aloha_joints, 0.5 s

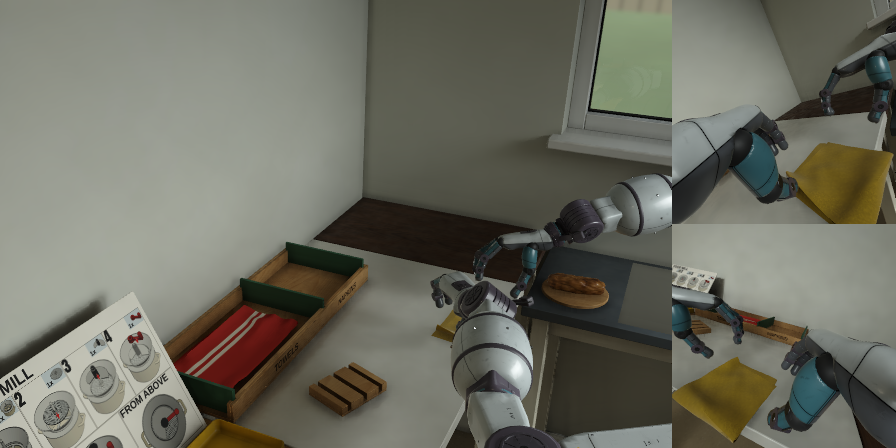R joints -13 108 45 118 71 -23 56, 759 -277 918, 23 42 -88, 94 13 31, 73, tips 21 12 153, 30 105 155, 6 105 154. L joints 122 39 -84 110 48 -37 55, 804 -85 917, 25 -43 -87, -72 51 -46, 51, tips 21 -22 153, 30 -94 155, 5 -94 154. Torso joints 253. Base. Camera 339 1370 1803, 43 -81 -41, -88 -48 1
[2.123, 0.686, -1.461, 1.919, 0.838, -0.651, 0.955, 0.43, 0.021, -0.022, 0.153, 0.030, -0.094, 0.155, 0.005, -0.094, 0.154, -0.225, 1.877, 0.789, 2.061, 1.238, -0.396, 0.971, 0.61, 0.021, 0.012, 0.153, 0.030, 0.105, 0.155, 0.006, 0.105, 0.154, 0.253, 0.000, 0.000, 0.000]

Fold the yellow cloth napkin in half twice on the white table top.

[2.262, 0.692, -1.650, 1.804, 1.317, -0.351, 0.426, 0.43, 0.021, -0.022, 0.153, 0.030, -0.093, 0.155, 0.005, -0.094, 0.155, -0.224, 1.878, 0.790, 2.061, 1.239, -0.398, 0.971, 0.61, 0.021, 0.011, 0.153, 0.030, 0.105, 0.155, 0.006, 0.105, 0.154, 0.253, 0.000, 0.000, 0.000]
